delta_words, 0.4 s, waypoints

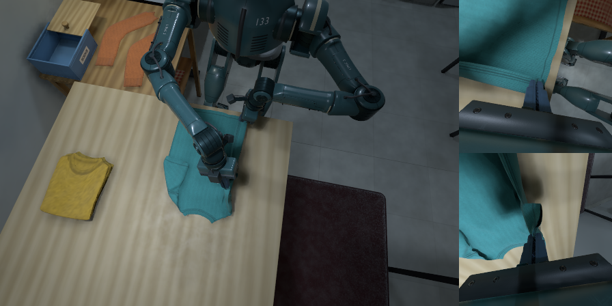R 15 770 166, 24 92 -32, 94 -30 -18, 3. L 82 833 439, -23 97 4, 19 0 98, 2. Base. Camera 884, 4 94 33, 100 -4 0

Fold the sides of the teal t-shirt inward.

R left 38 down 10 away 6 tipnear 1 tipright 7 close 3 L left 15 down 1 away 4 tipright 2 close 2 B500500500
